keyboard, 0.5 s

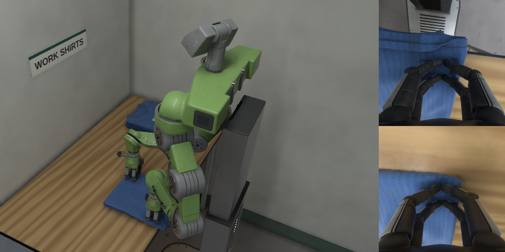R -167 1372 1389, 0 100 0, 31 0 95, 0, tips 19 -9 146, 18 6 146, -18 7 147, -18 -7 146. L -37 1373 1131, 0 100 1, -32 1 -95, 0, tips 18 9 146, 18 -6 145, -18 -7 146, -18 7 145. Base. Camera 2195, 5 59 80, 100 -9 0

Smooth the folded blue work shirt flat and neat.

R> d2 s2 L> d4 s1 q1
